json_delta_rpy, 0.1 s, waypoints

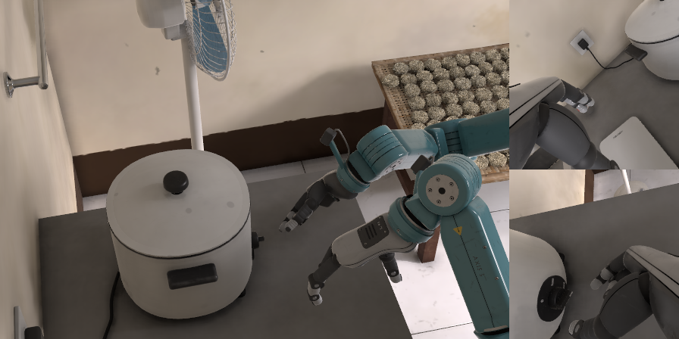R 590 -266 70, 82 44 -37, 0 -64 -77, 34, tips 15 13 124, 16 80 125, 6 44 74. L 566 31 276, 0 0 -100, -100 0 0, 96, tips 15 12 123, 21 -106 124, 4 -106 125. Camera 836 709 1248, -13 -69 -72, -98 21 -2

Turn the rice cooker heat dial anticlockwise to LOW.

{"right": {"position": {"x": 20.7, "y": 2.1, "z": -10.8}, "rotation": {"roll": -0.3, "pitch": -0.1, "yaw": 0.4}, "grip": 0.18, "thumb": {"thumb_x": 1.0, "thumb_y": 15.9, "thumb_z": -2.0}, "index": {"index_x": 1.0, "index_y": -15.5, "index_z": -2.0}, "middle": {"middle_x": 0.0, "middle_y": 0.0, "middle_z": -2.0}}, "left": {"position": {"x": 0.5, "y": 0.5, "z": -0.5}}}
